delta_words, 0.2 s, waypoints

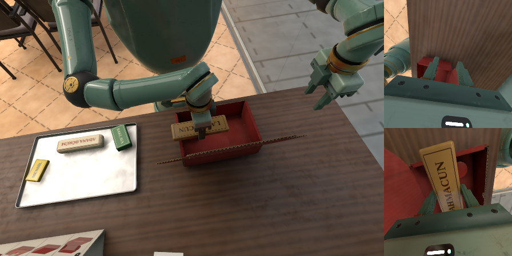R -3 552 323, 0 100 1, -18 -1 98, 58. L 307 441 340, 0 100 4, 17 4 -98, 43. Base. Camera 1482, -4 86 50, 100 5 0

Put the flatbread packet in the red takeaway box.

R right 33 down 4 away 1 tipaway 0 close 4 L right 0 B500500500
